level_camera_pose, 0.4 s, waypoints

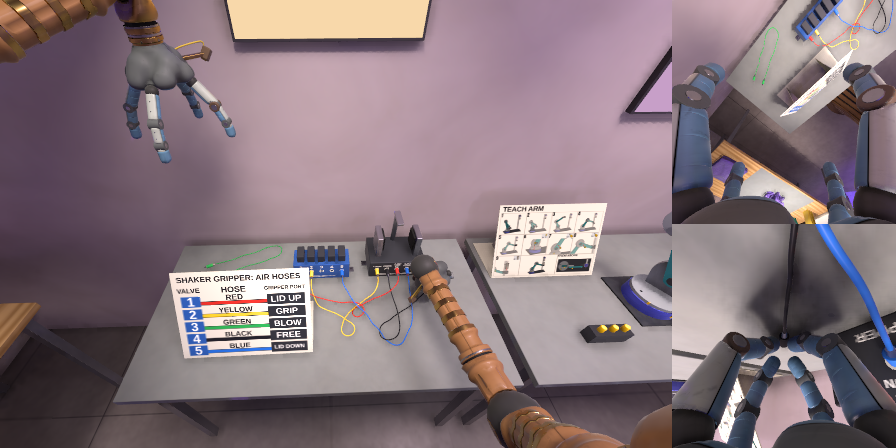R 392 933 647, 42 81 40, -7 -41 91, 24, tips 0 -22 179, 21 -1 179, 0 21 179, -21 0 179. L -361 306 631, 0 100 0, 100 0 4, 195, tips 0 110 179, 110 0 179, 0 -110 179, -110 0 179. Base. Camera 964, 0 70 72, 100 0 0
R598733412542581540493459591024t500500500i500500500m500500500r500500500 L410577408500600500600500504195t500500500i500500500m500500500r500500500 B500500500

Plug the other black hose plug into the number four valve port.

R598735412542581540493459591023
